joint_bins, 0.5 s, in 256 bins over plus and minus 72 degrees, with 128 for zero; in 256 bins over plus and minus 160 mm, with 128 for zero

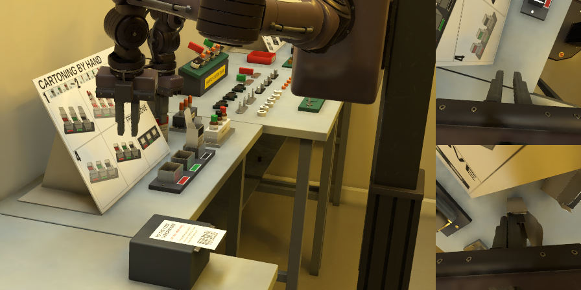R joints 105 28 -125 94 -62 12 91, 505 -154 71, 0 0 -100, 89 -46 0, 1. L joints 121 75 -116 119 -81 14 57, 411 299 185, 4 -17 -98, -97 -23 0, 15. Torso joints 781. Base. Camera -101 1540 612, 24 -92 -32, -96 -27 6

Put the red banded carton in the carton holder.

138 131 134 135 119 134 130 0 128 128 128 128 128 128 128 36 128 128 128 128
